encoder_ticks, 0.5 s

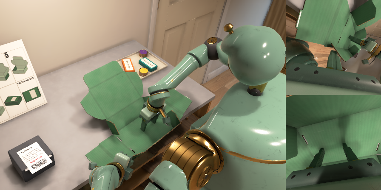R joints 90 15 -113 101 -132 79 67, 420 -29 16, 14 1 -99, -6 100 0, 59. L joints -5 64 -27 127 95 -39 50, 315 172 34, 26 -77 -59, 19 -55 81, 0. Torso joints 362. Base. Camera -131 626 954, 50 -55 -67, -68 -73 8
3068,2214,765,3192,546,2952,2809,59,1987,2779,1745,3497,3133,1599,2618,0,362,0,0,2048

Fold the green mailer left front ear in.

3053,2210,759,3178,537,2940,2815,60,2340,2614,1573,3371,3258,1255,2692,0,361,0,0,2048
